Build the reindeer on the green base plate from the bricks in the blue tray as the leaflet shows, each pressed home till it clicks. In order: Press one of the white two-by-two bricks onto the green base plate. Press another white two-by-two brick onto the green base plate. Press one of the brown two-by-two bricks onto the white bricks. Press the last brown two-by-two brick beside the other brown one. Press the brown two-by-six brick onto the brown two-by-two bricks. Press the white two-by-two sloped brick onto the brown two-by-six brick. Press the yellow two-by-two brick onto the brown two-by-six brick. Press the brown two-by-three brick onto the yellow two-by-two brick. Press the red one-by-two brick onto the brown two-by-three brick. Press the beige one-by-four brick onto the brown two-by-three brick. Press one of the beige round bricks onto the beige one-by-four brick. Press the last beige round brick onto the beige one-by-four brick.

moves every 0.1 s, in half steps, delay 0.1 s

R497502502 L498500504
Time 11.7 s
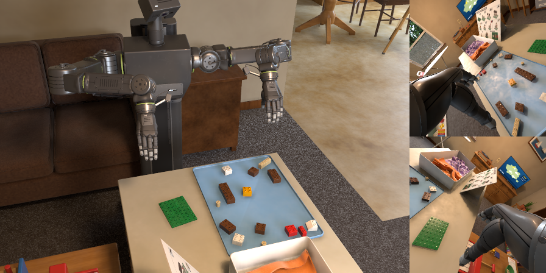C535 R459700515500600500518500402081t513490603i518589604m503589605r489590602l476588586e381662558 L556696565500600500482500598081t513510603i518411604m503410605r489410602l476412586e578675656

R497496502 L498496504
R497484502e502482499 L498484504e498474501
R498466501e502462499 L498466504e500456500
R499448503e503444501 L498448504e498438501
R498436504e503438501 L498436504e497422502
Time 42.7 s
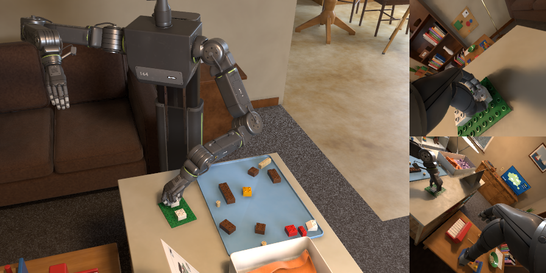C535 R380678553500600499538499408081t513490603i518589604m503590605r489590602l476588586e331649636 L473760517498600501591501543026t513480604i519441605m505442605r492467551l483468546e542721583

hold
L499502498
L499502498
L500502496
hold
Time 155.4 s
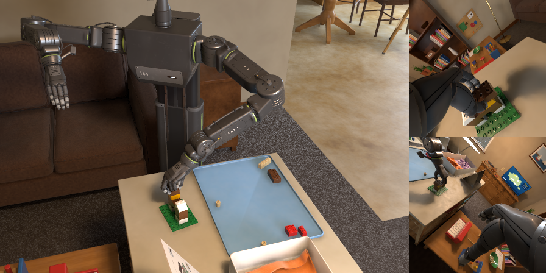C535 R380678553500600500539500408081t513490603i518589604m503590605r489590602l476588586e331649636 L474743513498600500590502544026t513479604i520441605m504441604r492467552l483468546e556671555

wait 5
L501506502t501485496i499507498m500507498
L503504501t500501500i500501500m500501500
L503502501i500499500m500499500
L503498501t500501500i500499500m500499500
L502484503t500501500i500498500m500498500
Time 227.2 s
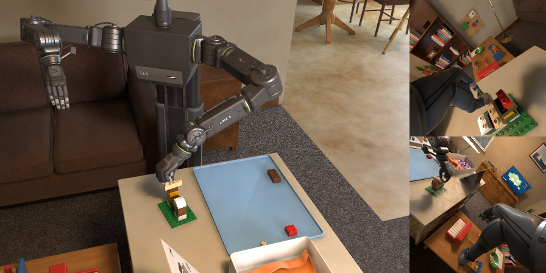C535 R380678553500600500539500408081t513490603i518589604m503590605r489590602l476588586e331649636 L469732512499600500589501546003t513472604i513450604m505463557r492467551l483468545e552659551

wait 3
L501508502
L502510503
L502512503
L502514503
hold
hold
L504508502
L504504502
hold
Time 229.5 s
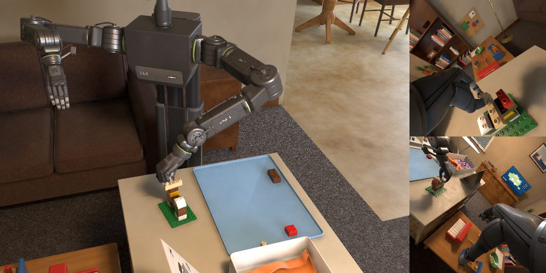C535 R380678553500600500539500408081t513490603i518589604m503590605r489590602l476588586e331649636 L469733511499600500589501546005t513474604i513448605m505463557r492467551l483468545e552659551

L503458498t500503500i500498500
L519436493500494500500t500503500i500498500m500500501r500500501l500500501
L540426485500486500500t500503500i500497500m500500502r500500502l500500502e533462527
L571442471500474500500t500503500i500497500m500500504r500499503l500500502
L595470456500464500500m500501503
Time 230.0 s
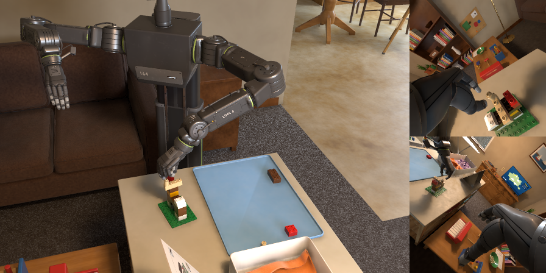C535 R380678553500600500539500408081t513490603i518589604m503590605r489590602l476588586e331649636 L471724510500600500587501549010t513477604i513445605m506464558r492467552l483468546e555655553

L610504447500458500500m500500502r500500502l500500501
L615528443500456500500i499499501m500500501l500500501
L613546447502458499500m500499501r500500501
L611554448501458497500e522516521
L610560447499458498500l500499501e513512513
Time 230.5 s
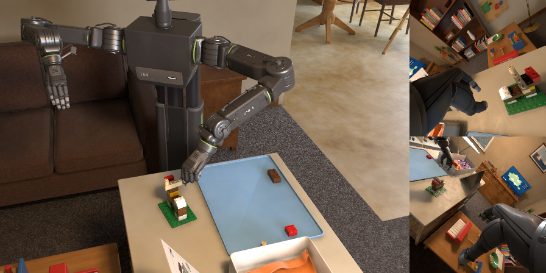C535 R380678553500600500539500408081t513490603i518589604m503590605r489590602l476588586e331649636 L492723499499600500570501571014t513479604i513442606m506464562r492466555l482468548e564656561

L610560447499456498500
L612560446499454498500
L613554447499454498500l500500501
L614552449499452498500l500500501
L614550449499454498500
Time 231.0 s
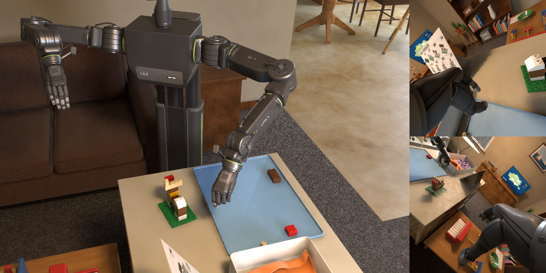C535 R380678553500600500539500408081t513490603i518589604m503590605r489590602l476588586e331649636 L515735488500600501545500589014t513479604i512442606m506463562r492466555l482467549e566660563

L616550448499454498500
L616550448499458498500e480520479
L608552450499462498500e474520476
L597552455499468498500
L570550464499476498500
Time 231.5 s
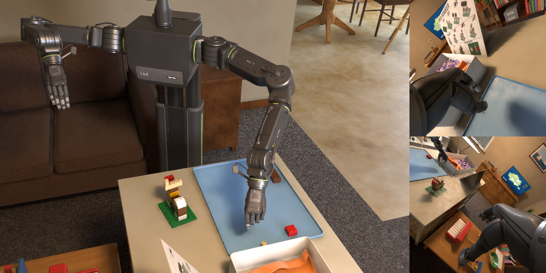C535 R380678553500600499539500408081t513490603i518589604m503590605r489590602l476588586e331649636 L539745477499600501515499599014t513479604i512442606m506463562r492466555l482467550e564664561

L545544475498484497500
L523534484
L511522491497496499500
hold
L502506499
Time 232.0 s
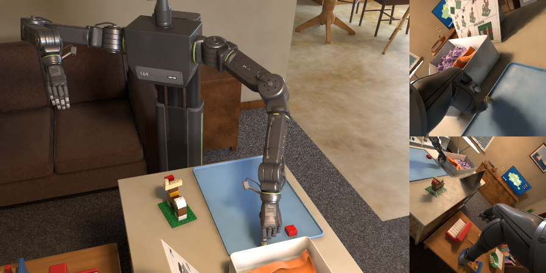C535 R380678553500600500539500408081t513490603i518589604m503590605r489590602l476588586e331649636 L549753471500600501503499600014t513479604i512442606m506463562r492466555l482467550e559670557

hold
hold
hold
L498514501
L498528501
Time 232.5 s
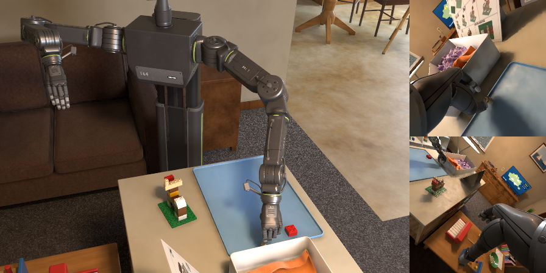C535 R380678553500600500539500408081t513490603i518589604m503590605r489590602l476588586e331649636 L550754471500600500503500600014t513479604i512442606m506463562r492466555l482467550e558671557

L501538502
L501538502
L501530502
L504520502
hold
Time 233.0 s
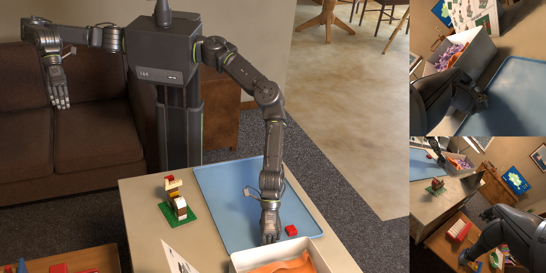C535 R380678553500600500539500408081t513490603i518589604m503590605r489590602l476588586e331649636 L550761471500600500503500600014t513479604i512442606m506463562r492466555l482467550e556675556

L501506502
hold
hold
hold
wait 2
L498498504499498498500t500496501i501507500
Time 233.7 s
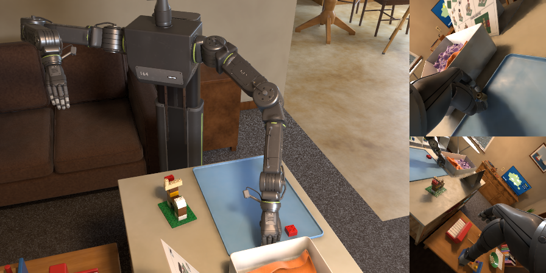C535 R380678553500600500539500408081t513490603i518589604m503590605r489590602l476588586e331649636 L550762471500600500503500600014t513479604i512442606m506463562r492466555l482467550e555677556

Lt500490501
L498498504i501507499
Lt500494499i500502499
Li501507498
Lt501491497i502512497m500500498r500500499l500499498
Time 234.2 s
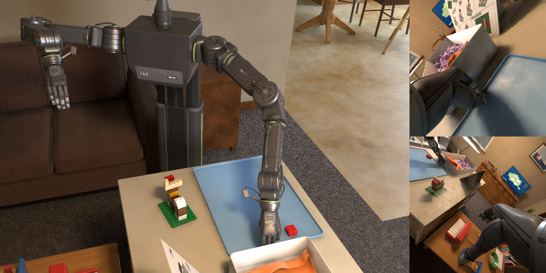C535 R380678553500600500539500408081t513490603i518589604m503590605r489590602l476588586e331649636 L550761471500600500502500600005t512472605i513447606m506463562r492466555l482467550e555676556

Lt502486495i503517494m500500497r500500497l501500498
Lt502485495i503517494l501500498
Lm500500497l501500498
Lr500500498
Li501517494m500500497r500500498l500500498
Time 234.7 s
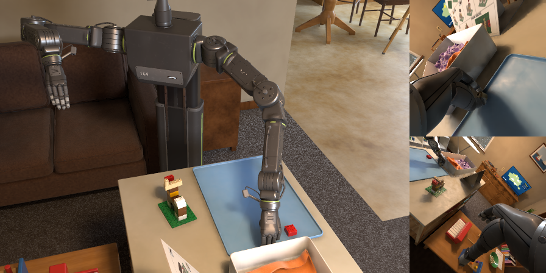C535 R380678553500600500539500408081t513490603i518589604m503590605r489590602l476588586e331649636 L550761471501600500502500600003t513472604i515449606m506463558r492466552l483467547e555676556

Ll501501499
hold
L499502503
hold
hold
hold
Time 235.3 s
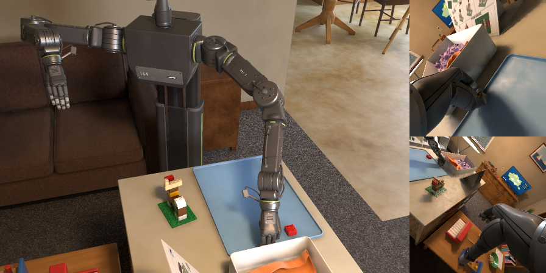C535 R380678553500600500539500408081t513490603i518589604m503590605r489590602l476588586e331649636 L550761471501600500502500600003t513472605i515449606m506463556r492466551l483468546e555676556

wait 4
L499480503
L496456505500502500500
L478430518500508500500
L455418534500518500500e547434530
L426422552500530500500e548438536
L404434566500540500500
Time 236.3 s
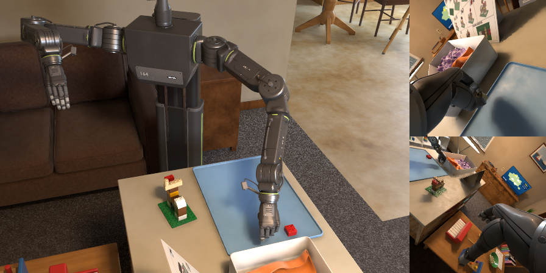C535 R380678553500600500539500408081t513490603i518589604m503590605r489590602l476588586e331649636 L547752473501600500506500600003t513472605i515449606m506463556r492466551l483468546e560669558

L391446574501546502500
L384450575501550502500
L384452575501550502500
L384450575501552502500
Re501498497 L387450576503550501500e508478509
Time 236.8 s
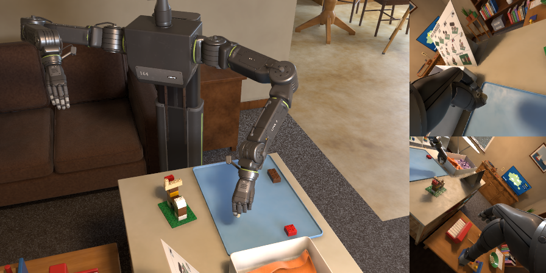C535 R380678553500600500539500408081t513490603i518589604m503590605r489590602l476588586e331649636 L526740487501600499536501593003t512472605i515449606m506463556r492466551l483468546e568661566

L389446575503552501500e503476505
L391446574503550501500e499478498
L391444574501552502500e494482494
L386450574501550502500e485478483
L387458576501550502500
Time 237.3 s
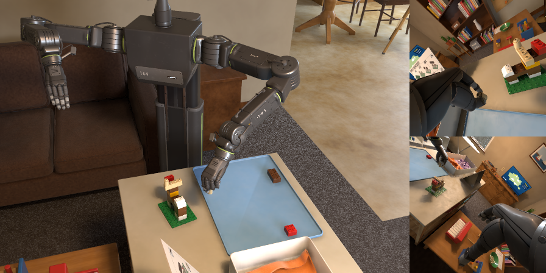C535 R380678553500600500539500408081t513490603i518589604m503590605r489590602l476588586e331649636 L503729501501600499566500575003t512472605i515449606m506463556r492466551l483468546e569658567

L389478575501546502500
L399498569501540502500
L425520553500528500500
L453534534500518500500
L476532519
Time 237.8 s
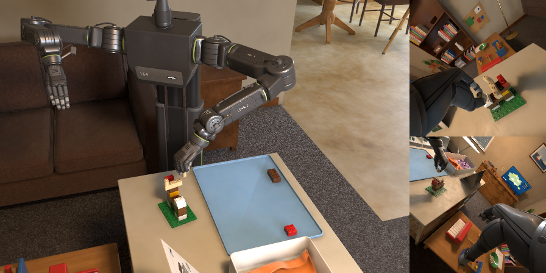C535 R380678553500600500539500408081t513490603i518589604m503590605r489590602l476588586e331649636 L482724515501600499586500551003t512472605i515449606m506463556r492466551l483468546e564656561

L489524509501504502500
L496514505
hold
hold
hold
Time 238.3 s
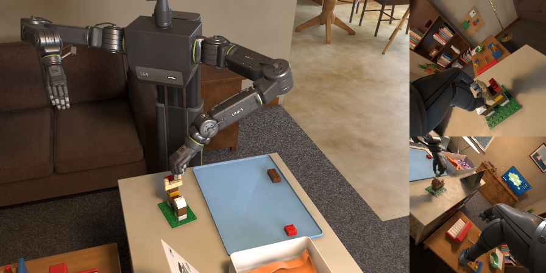C535 R380678553500600500539500408081t513490603i518589604m503590605r489590602l476588586e331649636 L479729517500600499588500548003t512472605i515449606m506463556r492466551l483468546e561657559

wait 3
L501506506
L504510510
L504514510
L504514507
L502510503
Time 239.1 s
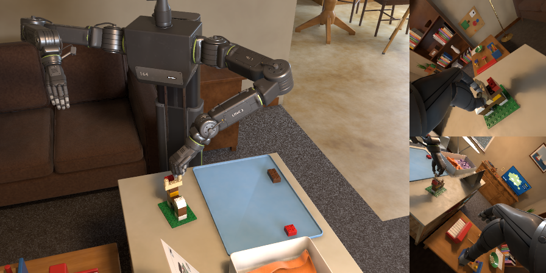C535 R380678553500600500539500408081t513490603i518589604m503590605r489590602l476588586e331649636 L479730518500600499588500548003t512472605i515449606m506463556r492466551l483468546e562658559

L500506500
L499504498
hold
L501504497
L501504497
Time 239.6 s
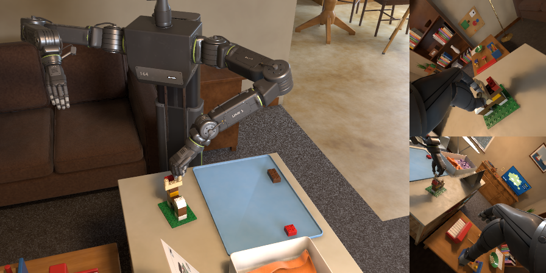C535 R380678553500600500539500408081t513490603i518589604m503590605r489590602l476588586e331649636 L479731518500600499588500548003t512472605i515450606m506463556r492466551l483468546e562658559

L500504496
hold
L499502498
hold
hold
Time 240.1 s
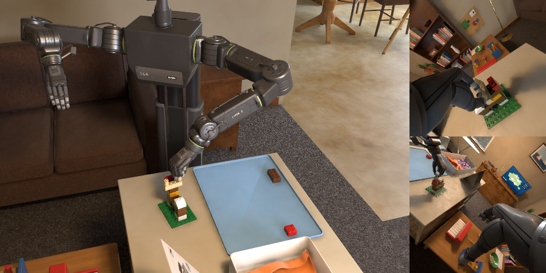C535 R380678553500600500539500408081t513490603i518589604m503590605r489590602l476588586e331649636 L479731517500600499588500548003t512472605i515450606m506463556r492466551l483468546e561658558

hold
hold
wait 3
L502502503
hold
L501504506
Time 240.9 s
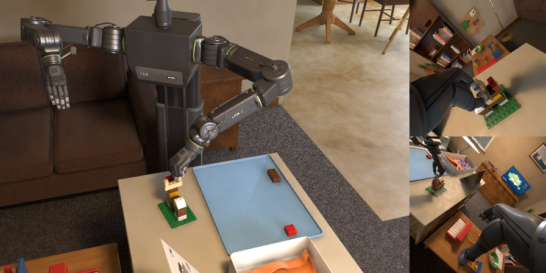C535 R380678553500600500539500408081t513490603i518589604m503590605r489590602l476588586e331649636 L479731517500600499588500548003t512472605i515450606m506463556r492466551l483468546e561658558

L501502506
hold
hold
L501502506
hold
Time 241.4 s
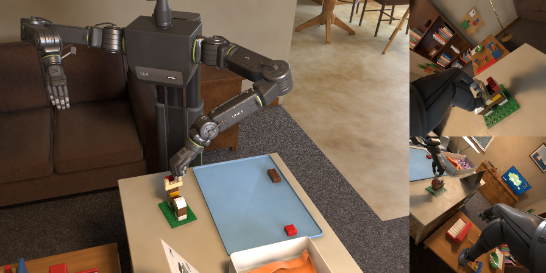C535 R380678553500600500539500408081t513490603i518589604m503590605r489590602l476588586e331649636 L479731518500600499588500548003t512472605i515450606m506463556r492466551l483468546e561658559

hold
hold
L501502502
hold
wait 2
L501504502
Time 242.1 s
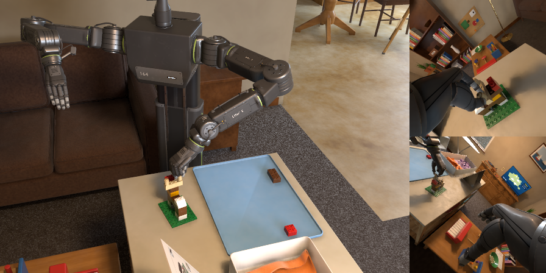C535 R380678553500600500539500408081t513490603i518589604m503590605r489590602l476588586e331649636 L479731518500600499588500548003t512472605i515450606m506463556r492466551l483468546e562658559

L501506502
L501510502
L501512502
L501514502
L501512502
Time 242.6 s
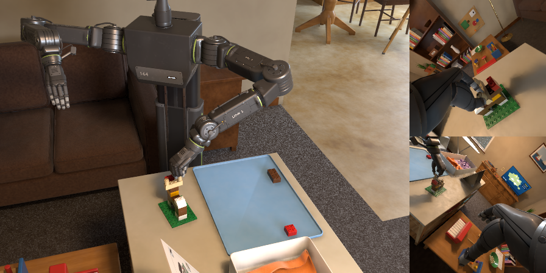C535 R380678553500600499539499408081t513490603i518589604m503590605r489590602l476588586e331649636 L479732518500600499588500548003t512472605i515450606m506463556r492466551l483468546e561659559

hold
hold
L501508502
L501506502
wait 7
L501504502t501492498i500508498l499500500
L499502503t499500500i500501500l500500501
Lt500501500i500499500l501500500
L499498503t500501500i500499500l501500500
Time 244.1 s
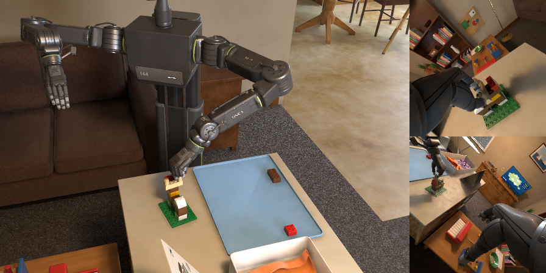C535 R380678553500600500539500408081t513490603i518589604m503590605r489590602l476588586e331649636 L479732518500600499588500548004t512473605i514449606m506463556r492466551l482468546e561659559

L499482503t501502500i500498500e501484502
L501458502t501502500i500497500e503474505
L505428492t501508499i500492499m500500502r500500502l500500501
L512408481t500506499i499493499m500500504r500500503
L520398464t500504500m500500505r500500504l500500501
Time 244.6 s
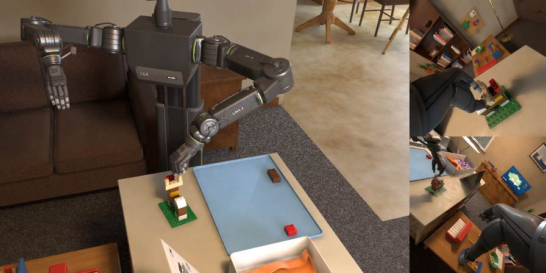C535 R380678553500600500539500408081t513490603i518589604m503590605r489590602l476588586e331649636 L479727518500600499588500548011t512477605i514445606m506463556r492466551l483468546e562656560

L529402452r499500502l500500501
L529418452i499499500m500500502r499500502l500500501
L523436458l500500501
L515460474m500500501r500500501l500500501
hold
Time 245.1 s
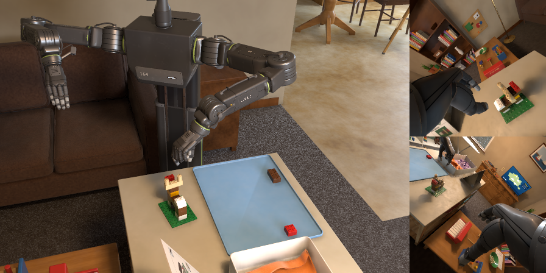C535 R380678553500600500539500408081t513490603i518589604m503590605r489590602l476588586e331649636 L484708509500600499588500548017t512482605i513440605m506463562r491466555l482468548e564651562

Ll500500501
hold
Ll500499501
hold
hold
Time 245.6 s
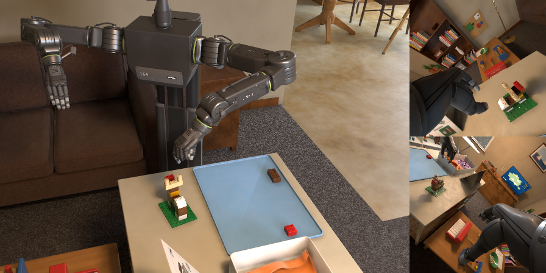C535 R380678553500600500539500408081t513490603i518589604m503590605r489590602l476588586e331649636 L485705507500600499588500548017t512482605i513440605m506463562r492466555l482468549e564650562

hold
hold
hold
hold
hold
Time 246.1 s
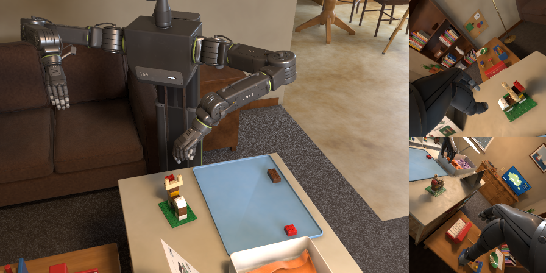C535 R380678553500600500539500408081t513490603i518589604m503590605r489590602l476588586e331649636 L485705507500600499588500548017t512482605i513440605m506463562r492466555l482467550e564650562

done
